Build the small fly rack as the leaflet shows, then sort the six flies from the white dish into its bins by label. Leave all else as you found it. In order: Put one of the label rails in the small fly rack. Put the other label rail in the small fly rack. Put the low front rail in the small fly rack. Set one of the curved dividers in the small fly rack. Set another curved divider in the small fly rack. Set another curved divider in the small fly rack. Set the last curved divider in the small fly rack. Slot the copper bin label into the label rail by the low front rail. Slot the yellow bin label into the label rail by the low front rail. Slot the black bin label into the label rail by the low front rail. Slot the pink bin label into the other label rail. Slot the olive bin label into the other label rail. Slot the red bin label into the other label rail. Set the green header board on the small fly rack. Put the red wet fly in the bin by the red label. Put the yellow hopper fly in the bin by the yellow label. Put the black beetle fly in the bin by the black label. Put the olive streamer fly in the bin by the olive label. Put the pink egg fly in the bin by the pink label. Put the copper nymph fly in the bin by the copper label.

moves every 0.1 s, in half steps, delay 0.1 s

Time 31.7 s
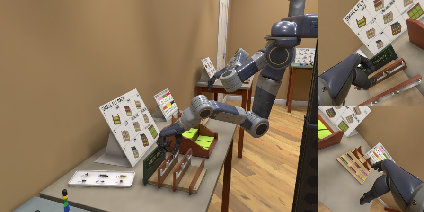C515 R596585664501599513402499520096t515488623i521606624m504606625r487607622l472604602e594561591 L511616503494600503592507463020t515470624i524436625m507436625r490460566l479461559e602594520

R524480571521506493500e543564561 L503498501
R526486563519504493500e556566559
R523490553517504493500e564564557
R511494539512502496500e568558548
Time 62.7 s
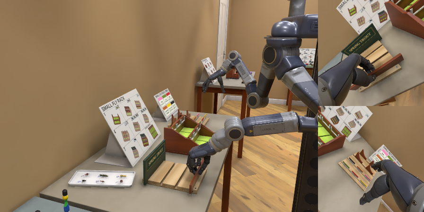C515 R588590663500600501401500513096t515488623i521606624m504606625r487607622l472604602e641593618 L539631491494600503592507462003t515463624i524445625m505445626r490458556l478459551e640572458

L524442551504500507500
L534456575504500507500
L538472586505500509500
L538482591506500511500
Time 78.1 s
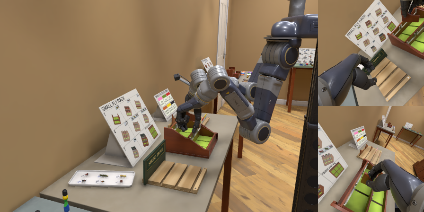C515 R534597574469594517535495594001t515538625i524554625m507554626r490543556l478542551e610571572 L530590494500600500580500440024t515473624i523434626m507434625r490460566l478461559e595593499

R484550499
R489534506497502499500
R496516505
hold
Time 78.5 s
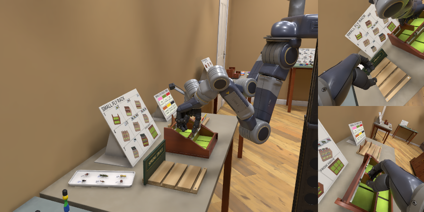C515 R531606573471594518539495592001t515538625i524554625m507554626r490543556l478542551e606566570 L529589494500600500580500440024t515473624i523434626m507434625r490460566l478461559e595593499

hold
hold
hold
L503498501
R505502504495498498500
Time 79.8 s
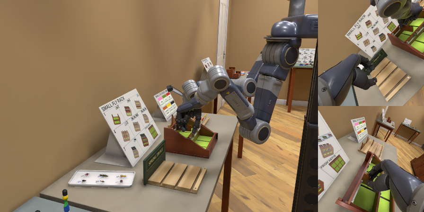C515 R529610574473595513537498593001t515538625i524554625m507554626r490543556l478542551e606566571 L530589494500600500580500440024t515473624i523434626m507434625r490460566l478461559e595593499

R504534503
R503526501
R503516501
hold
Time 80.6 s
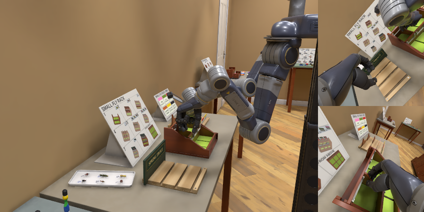C515 R530617574473595513537498593001t515538625i524554625m507554626r490543556l478542551e606566572 L530589494500600500580500440024t515473624i523434626m507434625r490460566l478461559e595593499

R504508500
R504510500499502498500
R503508501
R504508503
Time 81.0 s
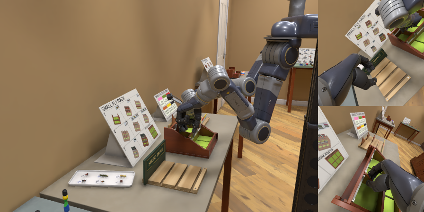C515 R530620574474596513538498592001t515538625i524554625m507554626r490543556l478542551e605565572 L530589494500600500580500440024t515473624i523434626m507434625r490460566l478461559e595593499

R504510503
R504510500
R504498503
R504498503
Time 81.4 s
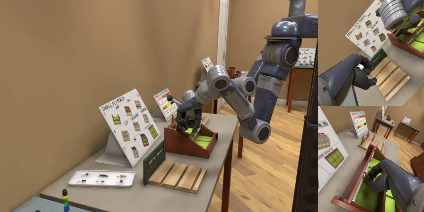C515 R530620574474596513538498592001t515538625i524554625m507554625r490543556l478542551e604565572 L530589494500600500580500440024t515473624i523434626m507434625r490460566l478461559e595593499

hold
hold
hold
hold
R503498501t501515495i499494498m499492497
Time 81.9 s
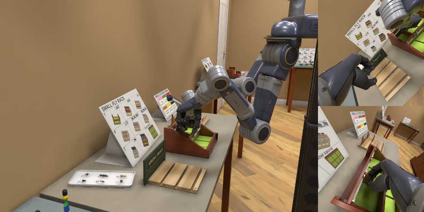C515 R530620574474596513538498592001t515538625i524554625m507554625r490543556l478542551e605565572 L530589494500600500580500440024t515473624i523434626m507434625r490460566l478461559e595593499

R504496500t500504499i500498499m500498499
Rt500499500i500501500m500501500
R503498501t500498500i500502500m500502500
Rt500497500i500503500m500503500
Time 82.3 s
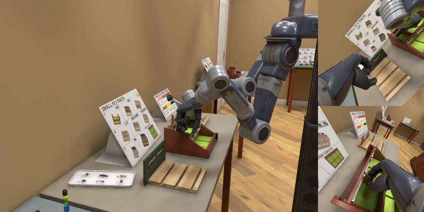C515 R530620574474596513538498592004t515536625i524555625m507555626r490543556l478542551e605565572 L530589494500600500580500440024t515473624i523434626m507434625r490460566l478461559e595593499

Rt500496500i500505500m500505500r500500501
Rt500492499i500509500m500510499r500498503l501498503
Rt500494499m499508499r500498506l501498505
Rt500496500r500499504l501498505
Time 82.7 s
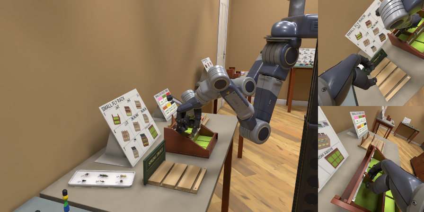C515 R530620574474596513538498592017t515530624i524562625m507563625r490541558l479540553e604565572 L530589494500600500580500440024t515473624i523434626m507434625r490460566l478461559e595593499

Rr500500502l500499502
R504490503r500500502l500500502
R505478502l500500502
R504460500r500500502
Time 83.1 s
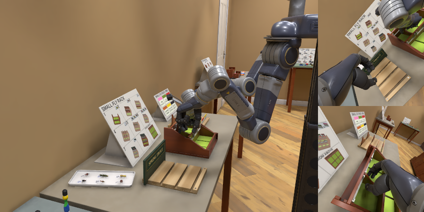C515 R530619574474596513538498592022t515528625i524565625m506566625r490541562l479539557e605565572 L530589494500600500580500440024t515473624i523434626m507434625r490460566l478461559e595593499

R503438501r500500502l500500502
R503434519501492502500t500504499i499500500m500499500r500499503
R510444549501482502500t501508498i499498500m500497499r500500501l501500500
R518462574500472500500t500503499i499500500m500499500r500500501l500500501
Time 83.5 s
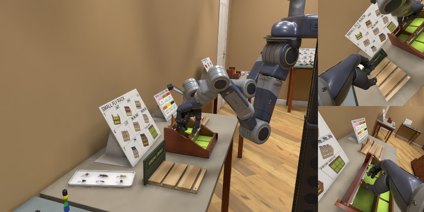C515 R530607577472595512534498594020t515530624i524565625m506565625r490540565l479539559e606567572 L530590494500600500580500440024t515473624i523434626m507434625r490460566l478461559e595593499

R521480584501466502500t500498500i500499500
R519494587501464502500l500500501
R519500587501464502500
R519502587502464504500
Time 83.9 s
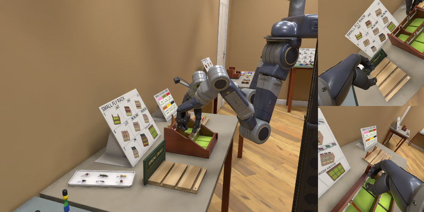C515 R534603595470595504509499600019t515530624i523564625m506564625r490540566l479539560e616581583 L530589494500600500580500440024t515473624i523434626m507434625r490460566l478461559e595593499

R519502587502464504500
R520504586501464502500
R521504588501464502500
R521504588501464502500
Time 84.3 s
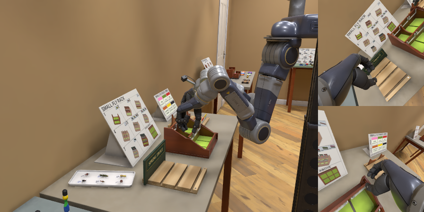C515 R537604613468595496481498598019t515529624i523564625m506564625r490540566l479539560e628590595 L530589494500600500580500440024t515473624i523434626m507434625r490460566l478461559e595593499

R521504588501464502500
R520504591502464504500
R520506591502464504500
R519506587501464502500
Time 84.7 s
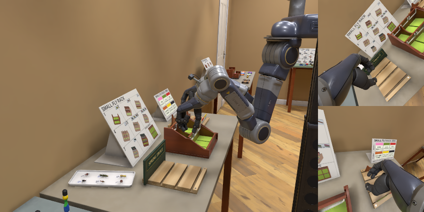C515 R542605635470594486452497587019t515529624i523564625m506564625r490540566l479539560e639594603 L530589494500600500580500440024t515473624i523434626m507434625r490460566l478461559e595593499

R518506586501464502500
R515506585501464502500
R515508585502464504500
R516510586502464504500
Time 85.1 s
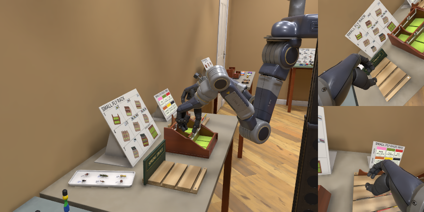C515 R545606652473594480432496573019t515529624i523564625m506564625r490540566l479539560e637594606 L530589494500600500580500440024t515473624i523434626m507434625r490460566l478461559e595593499

R519508587501464502500
R521510588501464502500
R521514588501464502500
R518526574501468502500
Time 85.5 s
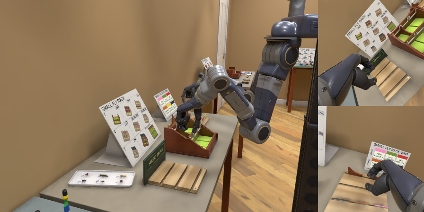C515 R549609671478594473415495552019t515529624i523564625m506564625r490540566l479539560e630591616 L530589494500600500580500440024t515473624i523434626m507434625r490460566l478461559e595593499

R510544549501478502500
R507550526501488502500
R506540508503496501500
R504524500
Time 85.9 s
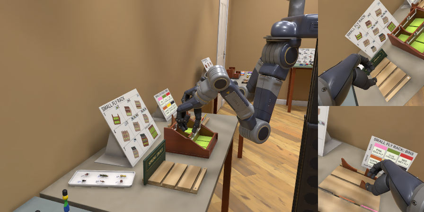C515 R550618681481593470408494539019t515529624i523564625m506564625r490540566l479539560e625587625 L530589495500600500580500440024t515473624i523434626m507434625r490460566l478461559e595593499

hold
R502502499500500500500
hold
hold
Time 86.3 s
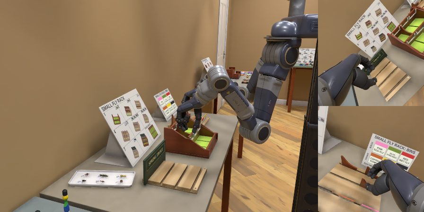C515 R551621681481594470408494539019t515529624i523564625m506564625r490540566l479539560e626587625 L530589494500600500580500440024t515473624i523434626m507434625r490460566l478461559e595593499

hold
R505506497
R506518495
R504532495499500498500
R502540499
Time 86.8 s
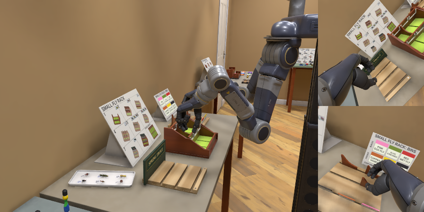C515 R551624680482594470408494539019t515529624i523564625m506564625r490540566l479539560e627588624 L530589494500600500580500440024t515473624i523434626m507434625r490460566l478461559e595593499

R502536499
R502526499t500503500i500497500m500497500
R502512499t500504500i500496500m500496500
R504504498m500496500
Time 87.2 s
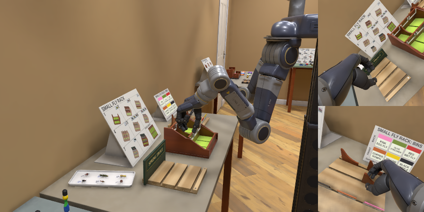C515 R551631680482594470408495539017t515531624i523562625m506563625r490540566l479539560e627588624 L530589494500600500580500440024t515473624i523434626m507434625r490460566l478461559e595593499

Rt500503500i500496500m500496500
Rt500503500i500496500m500496500
Ri500496500m500496500
Rt500503500i500496500m500495500
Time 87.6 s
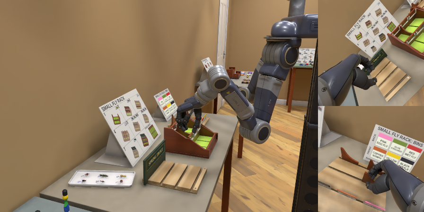C515 R551631680482594470408495539009t515534624i523558625m506558625r490540566l479539560e628588624 L530589494500600500580500440024t515473624i523434626m507434625r490460566l478461559e595593499

Rt500503500i500496500m500495500
Rt500503500i500496500m500495500
Rt500501500i500499500m500499500
Rt501508497i499497498m500497497r500500499l500500499
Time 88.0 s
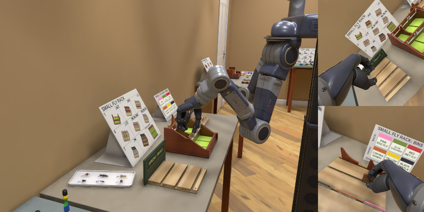C515 R551631680482594470408495539003t515535625i524554626m506554626r490540566l479539560e628588624 L530589494500600500580500440024t515473624i523434626m507434625r490460566l478461559e595593499

R502498499t501516494i498494497m499494496r500500497l500500497
R502488499t502520492i498492496m499491495l501500497
R504472498t502518493r500500497
R502452490500504500500r500500497l501501497
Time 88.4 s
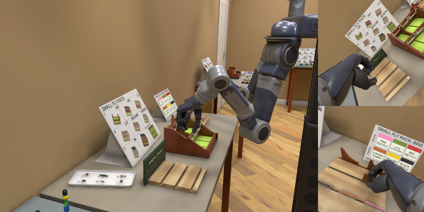C515 R551629680482594470408495539001t515538623i523554625m506554625r491540563l479539557e628588624 L530589494500600500580500440024t515473624i523434626m507434625r490460566l478461559e595593499

R502440478500510500500e501506477
R501444454500522500500r499500497l500500498
R501454432500532500500r499500497l500500498
R499462424500536500500
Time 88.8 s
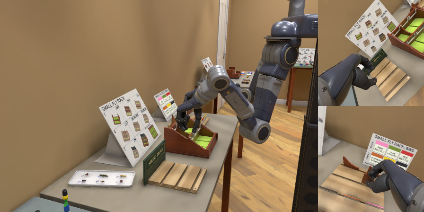C515 R551619675480594472412495547001t515538623i523554625m506554625r490540560l479540554e629590618 L530589494500600500580500440024t515473624i523434626m507434625r490460566l478461559e595593499

R496468423500536500500
R496472423498536501500r500501498l500501498
R496472423498536501500
R496472423497536499500
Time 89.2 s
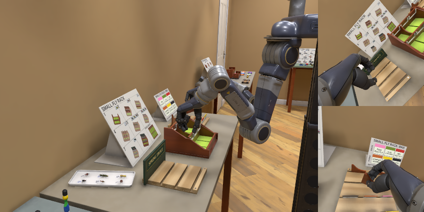C515 R550611656472594480431494572001t515538623i523554625m506554625r490541557l478540552e643595606 L530589494500600500580500440024t515473624i523434626m507434625r490460566l478461559e595593499

R498474422497536499500
R499474424498536501500r500502499l500501499
R499474424498538501500
R497472425499538498500
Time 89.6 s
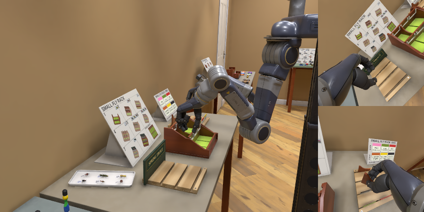C515 R549605639467594488453495588001t515538623i523554625m506554625r490542556l478541551e645596603 L530589494500600500580500440024t515473624i523434626m507434625r490460566l478461559e595593499

R494472424499536498500
R495472426498536501500
R495472426498536501500
R497474425499536498500
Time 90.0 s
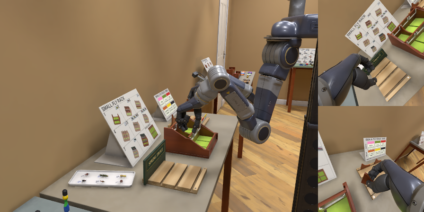C515 R548599625465593496476495597001t515538623i523554625m506554625r490543556l478542550e640594600 L530589494500600500580500440024t515473624i523434626m507434625r490460566l478461559e595593499

R496476423499538498500
R496476423497538499500
R494478424497536499500
R493484427499536498500e452462435
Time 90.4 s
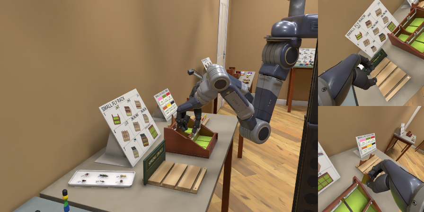C515 R546594608465593506505496600001t515538623i523554625m506554625r490543556l478542550e628590593 L530589494500600500580500440024t515473624i523434626m507434625r490460566l478461559e595593499

R491492426499536498500e462456418
R485510429497534499500e469452424
R481528442500530500500e475454439
R479550473500518500500e488472459
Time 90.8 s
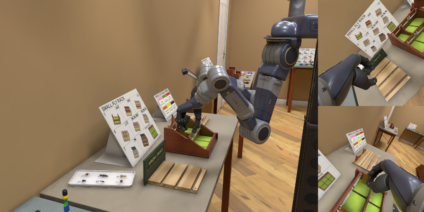C515 R544593592468594515532496595001t515538623i523554625m506554625r490543556l478542550e619581577 L530589494500600500580500440024t515473624i523434626m507434625r490460566l478461559e595593499

R478562500e496490484
R483552511
R490532512
R497516506
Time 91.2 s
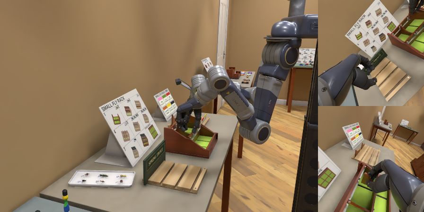C515 R539605589470594517539496592001t515538623i523554625m506554625r490543556l478542550e617577572 L530589494500600500580500440024t515473624i523434626m507434625r490460566l478461559e595593499

hold
hold
hold
hold
